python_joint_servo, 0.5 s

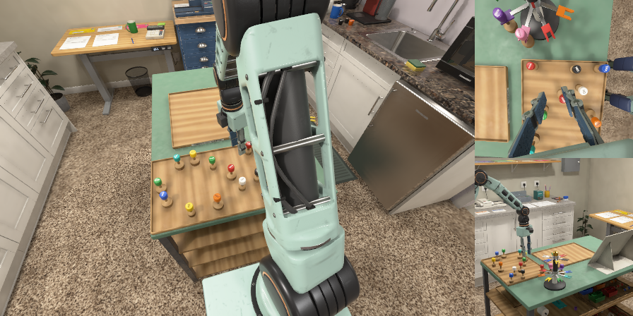R joints -12 26 -13 109 0 43 73, 498 -21 154, 3 -10 -99, -96 -28 0, 40. Torso joints 431. Base. Head -15 50. Camera -6 115 703, 62 -17 -77, -26 -97 0
arm.servo_j([-0.203, 0.459, -0.231, 1.906, 0.004, 0.755, 1.278])
arm.gripper.move(0.040)
torso.move(0.431)
base.move(0.000, 0.000, 0.000)
head.move(-0.261, 0.872)

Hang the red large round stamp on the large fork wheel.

arm.servo_j([-0.242, 0.443, -0.181, 2.047, -0.030, 0.621, 1.199])
head.move(-0.260, 0.871)
